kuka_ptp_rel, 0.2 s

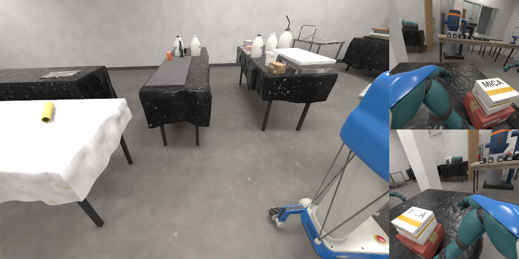R joints 7 23 6 98 69 -71 8, 539 -197 750, -12 74 -67, 99 15 -1, 96, tips 15 -23 117, 21 117 117, 4 117 119. L joints 19 58 -48 118 23 -30 95, 504 92 748, 8 -74 -67, -99 -11 0, 96, tips 15 24 117, 21 -117 117, 4 -117 118. Torso joints 513. Base. Camera -791 -468 1349, -7 81 -58, 100 6 -4

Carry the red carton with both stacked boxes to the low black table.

END
